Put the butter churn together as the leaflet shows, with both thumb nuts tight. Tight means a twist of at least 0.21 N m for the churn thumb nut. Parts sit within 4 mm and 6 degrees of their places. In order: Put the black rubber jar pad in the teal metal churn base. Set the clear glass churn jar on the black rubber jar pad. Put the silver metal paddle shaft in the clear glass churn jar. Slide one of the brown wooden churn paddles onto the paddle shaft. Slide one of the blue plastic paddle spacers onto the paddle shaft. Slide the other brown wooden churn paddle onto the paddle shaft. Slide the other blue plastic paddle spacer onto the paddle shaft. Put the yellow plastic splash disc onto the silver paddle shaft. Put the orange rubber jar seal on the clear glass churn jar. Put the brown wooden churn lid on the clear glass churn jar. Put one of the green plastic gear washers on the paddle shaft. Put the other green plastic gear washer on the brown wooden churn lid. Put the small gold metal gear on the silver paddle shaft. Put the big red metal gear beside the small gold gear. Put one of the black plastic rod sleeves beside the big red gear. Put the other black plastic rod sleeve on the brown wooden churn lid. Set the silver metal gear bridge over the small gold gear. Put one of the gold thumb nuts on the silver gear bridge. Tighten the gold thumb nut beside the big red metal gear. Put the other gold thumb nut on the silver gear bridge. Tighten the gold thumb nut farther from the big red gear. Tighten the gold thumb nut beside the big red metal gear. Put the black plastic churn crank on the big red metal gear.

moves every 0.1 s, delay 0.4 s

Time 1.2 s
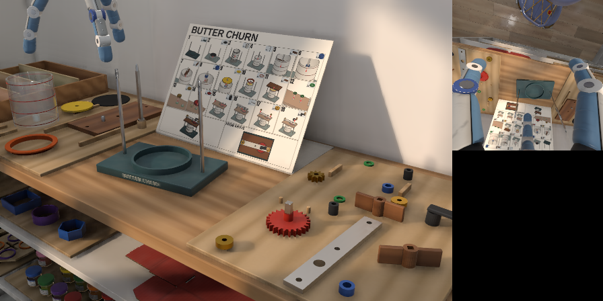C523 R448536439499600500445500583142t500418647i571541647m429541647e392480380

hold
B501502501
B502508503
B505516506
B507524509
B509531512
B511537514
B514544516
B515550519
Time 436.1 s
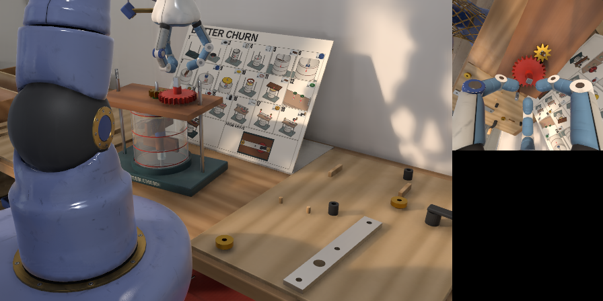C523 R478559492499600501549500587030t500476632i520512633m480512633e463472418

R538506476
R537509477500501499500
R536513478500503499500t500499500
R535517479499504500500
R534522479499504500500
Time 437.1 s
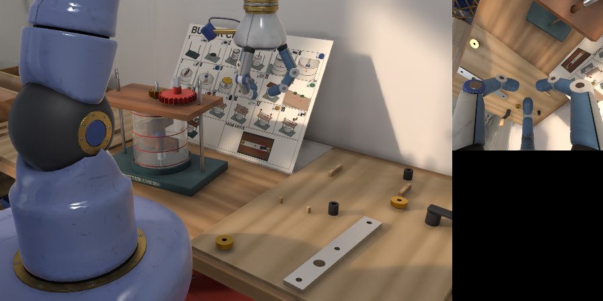C523 R516568467499600501554500584030t500476633i520512633m480512633e472470409

R532528480500504499500
R532527480500504499500
R529526482500504499500i501501500m499501500
R525525485500504499500
R518525489500503499500
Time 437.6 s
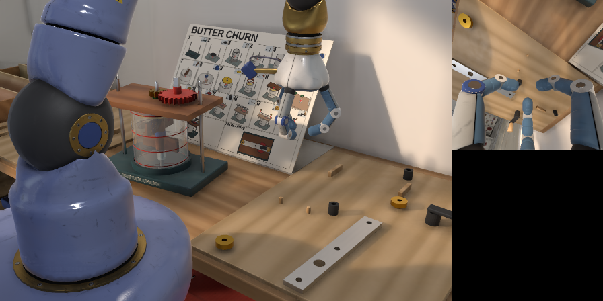C523 R533583456499600501561500579032t500476632i521512633m479512633e482474412

R511526493
R505524496
R502521498
R500517499
R499513500
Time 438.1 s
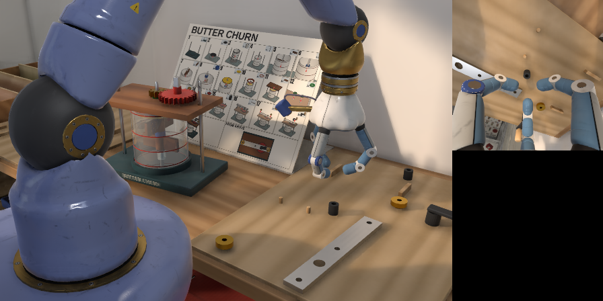C523 R546598447500600500566500575034t500475632i521512633m478513633e494481415

R499507500
R500503500
hold
hold
hold
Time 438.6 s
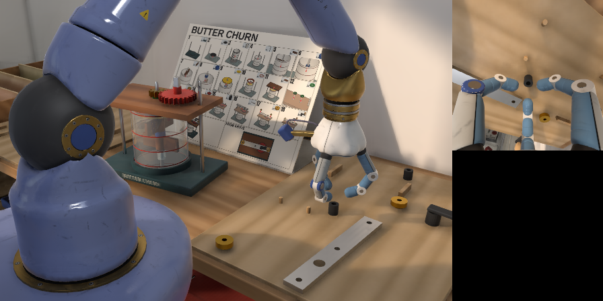C523 R547608447500600500566500575034t500475632i522513633m478513633e499486418

R501502501
R501506501t500501500i499499499m501499499
R501509501i499499500m501499500
R501510501t500502500i498499500m502498500
R500511500t500502499i497499499m503498499
R500510500t500501500i498499500m502499500
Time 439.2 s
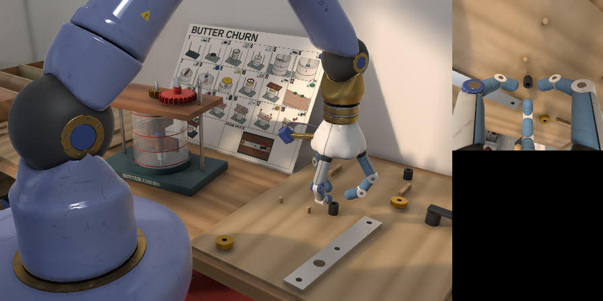C523 R547609447500600500566500575034t500475632i522513633m478513633e500487419

R500508500t500501500i498499499m502499499
R500506500t500504498i495497497m505497497
Rt500500499i499499500m501500500
Rt500503499i496497498m504498498
Rt500499502i502501502m498501502
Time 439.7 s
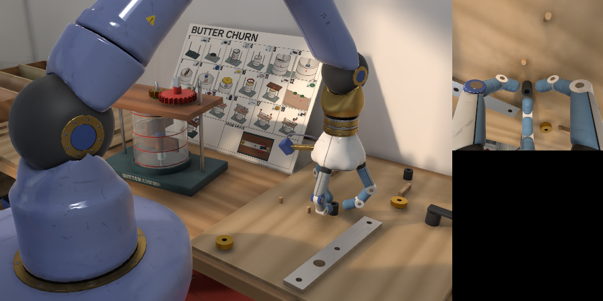C523 R548614447500600500566500575028t500477632i519511632m481511632e502490420

hold
Rt500501501i499500502m500500502
Rt500505500i496498501m503498501
Rm504498500
Rt500505500i495497500m505497500
Rt500504500i495497500m505497500
Rt500499500i499499499m501500500
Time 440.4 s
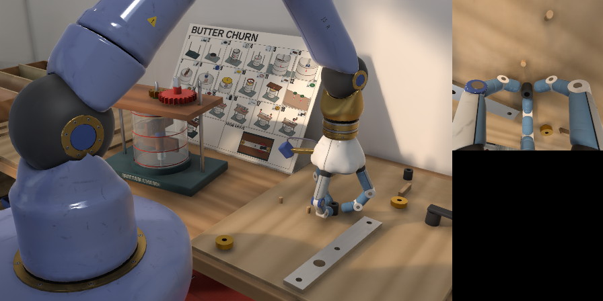C523 R548616447500600500566500575024t500479633i517510633m483510632e503491421

Rt500501498i497498497m503499497
Rt500503497i494497495m505497495
Ri493496495m506497495
Ri494497496m505497497
hold
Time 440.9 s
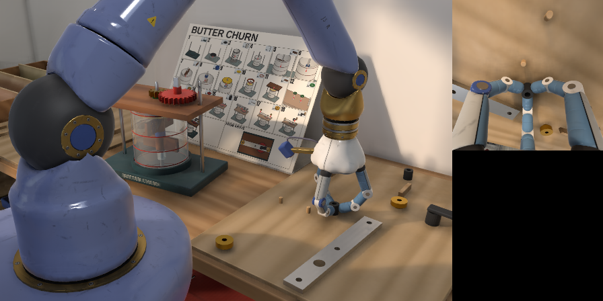C523 R548615447500600501566500575015t500484633i513507634m487508634e503491421

hold
hold
hold
hold
hold
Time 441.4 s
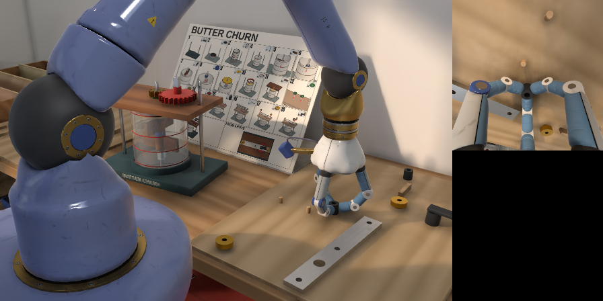C523 R548616447500600500566500575013t500485632i512507632m487507632e503491421

R500496500
R500492500
R500488500
R500486500
R500482500
R499477500
R497473501
R495470503500501501500
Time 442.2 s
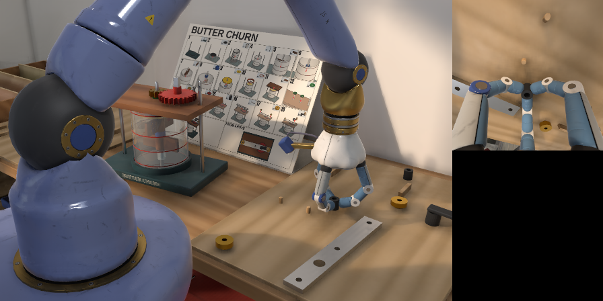C523 R548612447500600501566499575013t500485632i512507632m487507632e501489420

R489467507500504501500
R482466511500506500500
R477467515500507500500t500504498i495496497
R474467516500507500500
R473468516500507501500
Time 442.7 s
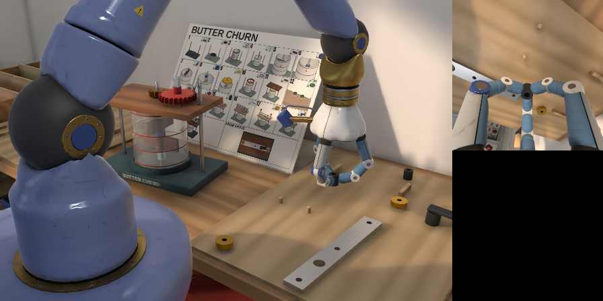C523 R546599448500600501566499575013t500485632i512507632m487507632e495483416

R472468516500507501500
R474468517499507501500
R474468517499507501500
R474469517500507501500
R473471517500507500500
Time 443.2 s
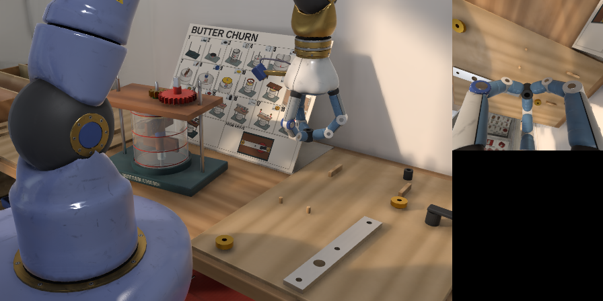C523 R535583455501600501574499567013t500485632i512507632m487507632e482474413

R472475518500507500500
R470480519500506501500
R468486520
R466492522500501500500
R466497522
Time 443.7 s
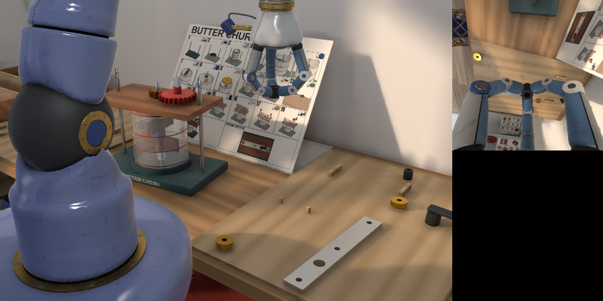C523 R521565464500600501583499556013t500485632i512507632m487507632e472470409

R468500521
R472501518
R475502516
R478502513
R482501510
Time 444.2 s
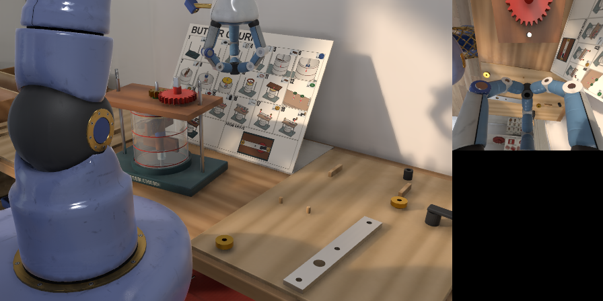C523 R502557477501600501587499550013t500485632i512506632m487507632e466469410

R487501508
R491501506
R495501503
hold
hold
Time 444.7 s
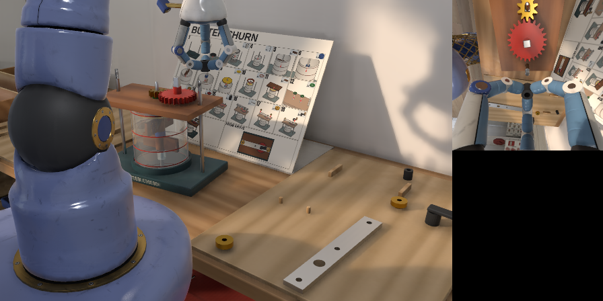C523 R489558486501600501587499550013t500485632i512506632m487507632e464470414

hold
R500502499
R500505499
R501506499
R501505500
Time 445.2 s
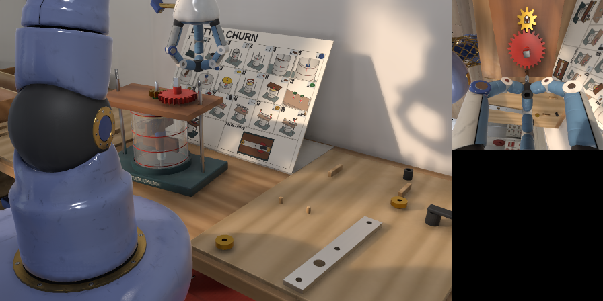C523 R487559487500600501587499550013t500485632i512506632m487507632e463470415

R500505500
R500505500
R500505500
R500506499
R500506499
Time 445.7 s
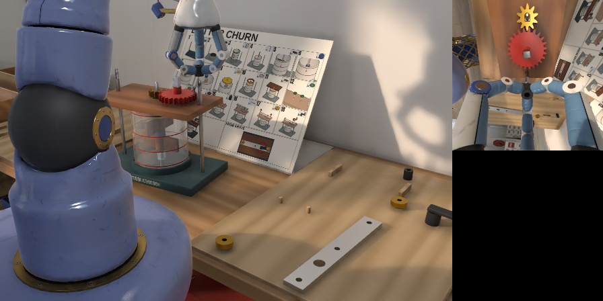C523 R487561487500600501587499550013t500485632i512506632m487507632e464470415

R500504500
R500502500
hold
hold
R500502500
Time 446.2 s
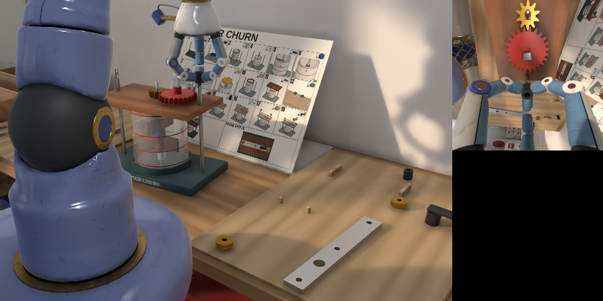C523 R487564487500600501587499550013t500485632i512506632m487507632e464471416

R500504500
R500505500i495496496m504498498
R500505500
R500506500
R500505500
R500504500
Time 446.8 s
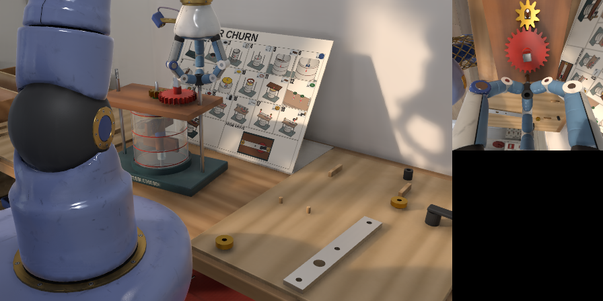C523 R487566487500600501587499550013t500485632i512506632m487507632e464471416

R500504499
hold
hold
hold
R500503501
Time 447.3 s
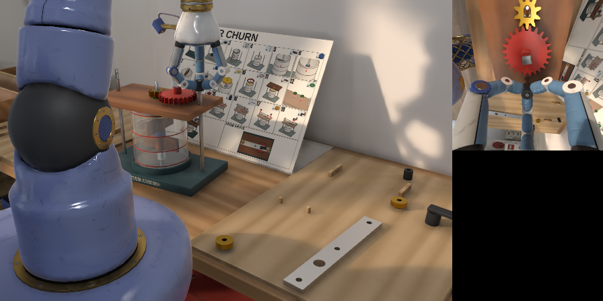C523 R487568487500600501587499550013t500485632i512506632m487507632e464472417

R500506501
R500507500
R500507499
R500506500
R500505500
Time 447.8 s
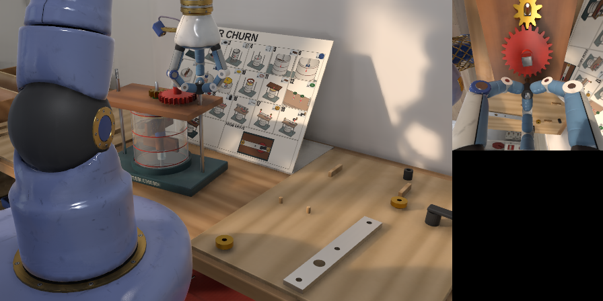C523 R487570487500600501587499550013t500485632i512506632m487507632e464472418

R500503500
hold
hold
Rt500503498i496498497m503498498
Rt500501499i499499499m501499499
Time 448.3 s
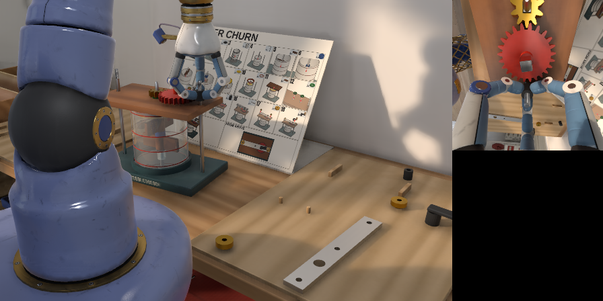C523 R487573487500600501587499550013t500485632i512506632m487507632e465473419

Rt500499500i501500500m499500500
Rt500498500i501500500m499501500
Rt500498500i502501500m498501500
Rt500498500i502501500m498502500
Rt500495500i506504500m495503500
Rm495503500
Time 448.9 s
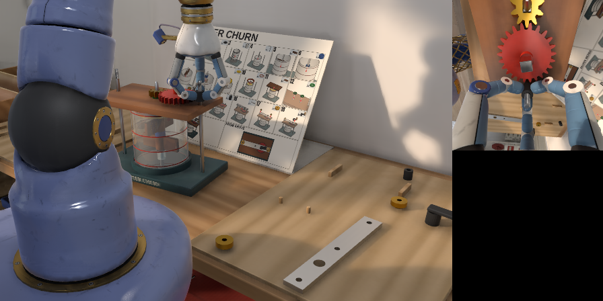C523 R487574487500600501587499550015t500484632i513507632m486507632e465473419

Rt500496500
Rm498502500
Ri501501500
hold
hold
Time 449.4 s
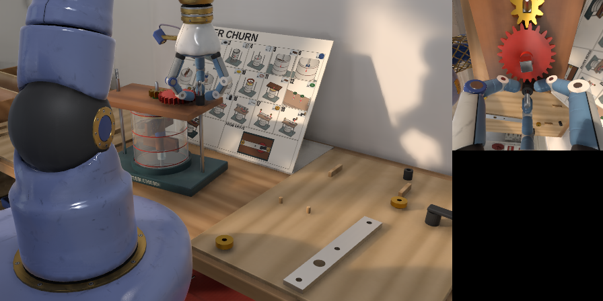C523 R487573487500600501587499550026t500478632i519510632m482510632e465473419

hold
R500495500
R500489500
R500483500
R501479500
R503476500
R507476500
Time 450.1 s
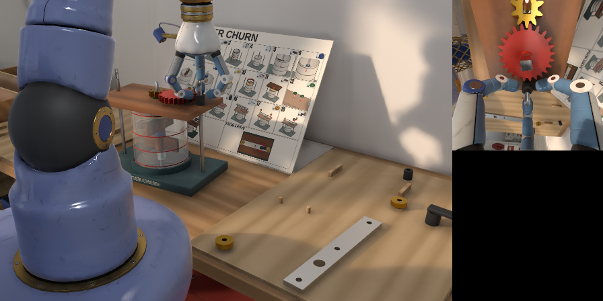C523 R487572487500600501587499550030t500477632i520511633m480512632e465472419

R520483499
R533492498
R542499498
R547502498
R547505498
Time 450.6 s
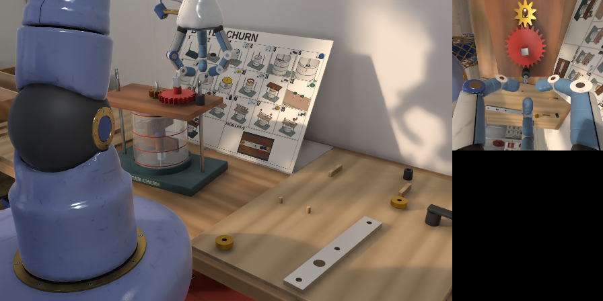C523 R489560487500600501587499550030t500477632i520511633m480512632e464471415

R546508497
R545511497501499499500
R544514498502499498500m499500500
R543518498502498497500
R543520497
